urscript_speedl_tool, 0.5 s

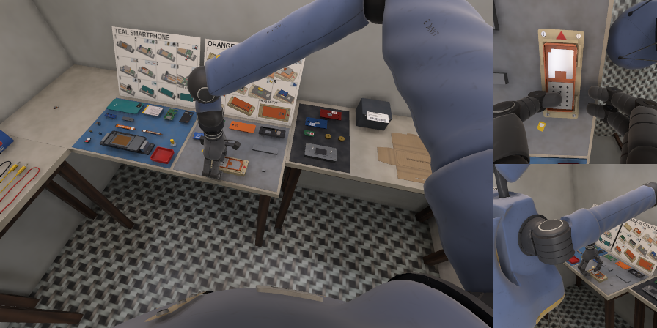R -106 711 496, -1 100 0, -26 0 -97, 40, tips 0 -32 159, 15 30 161, -15 30 160. Base. Head -4 54. Camera 1535, 0 81 58, 100 0 0

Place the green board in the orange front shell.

speedl(in_tool([-0.001, 0.016, -0.002, 0.00, 0.00, 0.00]), a=5)
rq_move(188)
set_thumb([0.000, 0.000, 0.000])
set_index([0.000, 0.000, 0.000])
set_middle([0.000, 0.000, 0.000])
set_base([0.000, 0.000, 0.000])
set_head([0.00, 0.00])
